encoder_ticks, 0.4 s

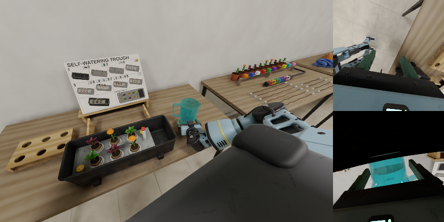R joints 71 59 -106 100 -24 -75 -56, 522 -441 858, 86 -45 -25, 45 89 -3, 108. L joints 114 79 -91 133 -83 95 -37, 325 342 1063, 0 0 -100, 100 -2 0, 69. Torso joints 486. Base. Head -32 41. Camera 126 -44 1416, 64 -39 -66, -52 -85 0
2861,2721,846,3191,1774,1193,1414,108,3349,2945,1012,3561,1099,3127,1632,69,486,0,0,2048,1689,2518

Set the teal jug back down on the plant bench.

2836,2737,844,3255,1747,1137,1422,108,3349,2945,1012,3561,1099,3127,1632,69,486,0,0,2048,1689,2518
